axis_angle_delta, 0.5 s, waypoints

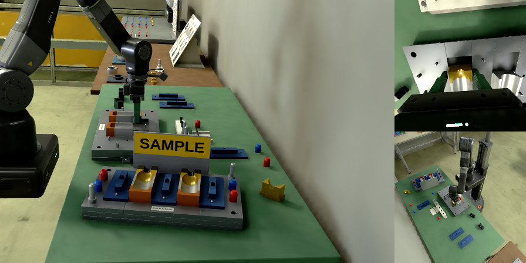R 413 220 912, 0 0 -100, 0 -100 0, 62. Base. Camera 423 -1146 1412, 13 92 -37, 99 -12 6

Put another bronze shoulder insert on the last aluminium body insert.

position: 0.9 -1.2 4.4; rotation: -0.09 0.03 0.99 1.0; gripper: 6.8
base: 0.0 0.0 0.0
